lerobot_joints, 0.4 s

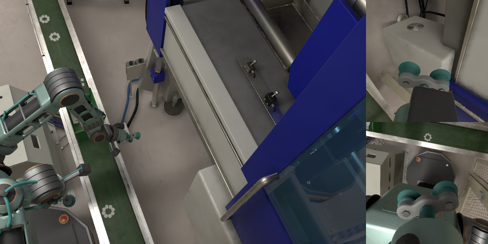R joints 165 18 88 104 77 -68 165, 278 -34 786, 10 14 -99, 42 -91 -8, 40. L joints 129 3 -4 123 -15 44 61, 578 242 368, 77 -10 -63, 59 -27 76, 40. Torso joints 514. Camera 355 -349 1723, 29 38 -88, 91 -39 13
{"right_j1.pos": 164.6, "right_j2.pos": 18.1, "right_j3.pos": 87.9, "right_j4.pos": 104.3, "right_j5.pos": 76.7, "right_j6.pos": -68.1, "right_j7.pos": 165.1, "right_grip.pos": 100, "left_j1.pos": 129.2, "left_j2.pos": 3.4, "left_j3.pos": -4.0, "left_j4.pos": 123.4, "left_j5.pos": -14.6, "left_j6.pos": 43.8, "left_j7.pos": 61.2, "left_grip.pos": 100, "t1.pos": 513.7}

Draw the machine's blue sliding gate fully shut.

{"right_j1.pos": 164.6, "right_j2.pos": 18.2, "right_j3.pos": 88.0, "right_j4.pos": 104.3, "right_j5.pos": 76.6, "right_j6.pos": -68.1, "right_j7.pos": 165.2, "right_grip.pos": 100, "left_j1.pos": 132.7, "left_j2.pos": -2.7, "left_j3.pos": 4.2, "left_j4.pos": 120.3, "left_j5.pos": -10.3, "left_j6.pos": 45.8, "left_j7.pos": 70.2, "left_grip.pos": 100, "t1.pos": 513.9}
